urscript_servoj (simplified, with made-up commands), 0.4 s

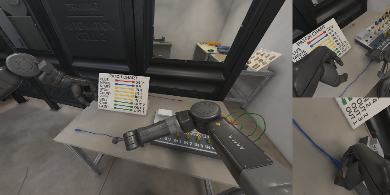R joints 85 3 -113 98 45 -92 103, 428 17 802, -2 -26 -96, 100 -6 0, 13, tips 17 27 107, 17 66 108, 6 44 74, -10 40 66, -21 40 59. L joints 87 66 -59 102 106 -77 12, 451 252 1102, -19 -28 -94, -85 53 2, 13, tips 15 -28 124, 15 -67 125, 6 -44 74, -10 -40 66, -21 -39 60. Torso joints 283. Base. Head 0 34. Camera 105 3 1387, 80 0 -61, 0 -100 0
right: servoj([1.4808, 0.0530, -1.9639, 1.7090, 0.7920, -1.5997, 1.8003])
right: rq_move(222)
right: set_thumb([0.017, 0.027, 0.107])
right: set_index([0.017, 0.066, 0.108])
right: set_middle([0.006, 0.044, 0.074])
right: set_ring([-0.010, 0.040, 0.066])
right: set_little([-0.021, 0.040, 0.059])
left: servoj([1.5109, 1.1564, -1.0352, 1.7875, 1.8543, -1.3387, 0.2164])
left: rq_move(222)
left: set_thumb([0.015, -0.028, 0.124])
left: set_index([0.015, -0.067, 0.125])
left: set_middle([0.006, -0.044, 0.074])
left: set_ring([-0.010, -0.040, 0.066])
left: set_little([-0.021, -0.039, 0.060])
set_torso([0.283])
set_base([0.000, 0.000, 0.0000])
set_head([-0.0013, 0.6014])

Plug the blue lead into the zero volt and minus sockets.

right: servoj([1.4788, 0.0529, -1.9651, 1.7081, 0.7905, -1.5989, 1.8011])
right: rq_move(238)
right: set_thumb([0.018, 0.032, 0.107])
right: set_index([0.018, 0.060, 0.108])
left: set_thumb([0.015, -0.027, 0.124])
left: set_ring([-0.010, -0.041, 0.066])
left: set_little([-0.022, -0.039, 0.059])
set_base([0.000, 0.000, 0.0001])
set_head([-0.0028, 0.6013])
